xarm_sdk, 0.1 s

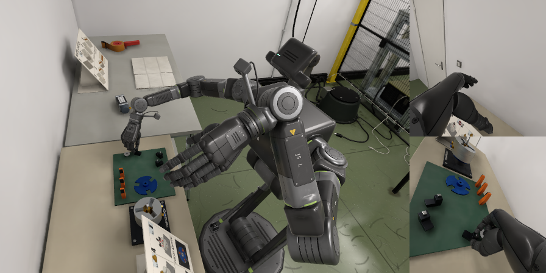R 462 -435 843, 0 0 -100, 71 71 0, 6, tips 15 31 124, 16 60 125, 6 44 74, -10 40 66, -21 39 59. L 498 187 1420, 60 -48 -64, -73 -66 -20, 96, tips 15 12 123, 21 -106 124, 4 -106 125, -13 -107 122, -28 -104 102. Base. Camera 653 534 1818, -38 -63 -67, -89 46 7
right.set_servo_cartesian([461.8, -434.5, 842.8, 180.0, 0.2, 135.1])
right.set_gripper_position(51)
right.move_thumb(15.2, 30.8, 124.2)
right.move_index(15.7, 59.5, 124.9)
right.move_middle(5.7, 43.7, 74.2)
right.move_ring(-9.8, 40.3, 66.2)
right.move_little(-20.9, 39.4, 59.0)
left.set_servo_cartesian([497.6, 187.0, 1419.7, -162.8, -48.0, -60.8])
left.set_gripper_position(850)
left.move_thumb(15.0, 12.0, 123.1)
left.move_index(21.1, -105.6, 124.2)
left.move_middle(4.0, -106.2, 125.3)
left.move_ring(-12.6, -106.9, 121.5)
left.move_little(-28.2, -104.4, 102.2)
base.move(0.0, 0.0, 0.0)

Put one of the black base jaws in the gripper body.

right.set_servo_cartesian([461.7, -434.7, 842.5, 180.0, 0.2, 135.1])
right.set_gripper_position(0)
right.move_thumb(16.2, 41.8, 121.2)
right.move_index(17.5, 51.9, 121.9)
right.move_middle(6.7, 43.5, 71.2)
right.move_ring(-9.8, 40.3, 64.3)
right.move_little(-20.8, 39.4, 56.2)
left.set_servo_cartesian([497.6, 186.9, 1419.7, -162.7, -48.1, -60.9])
base.move(-0.2, -0.1, 0.0)
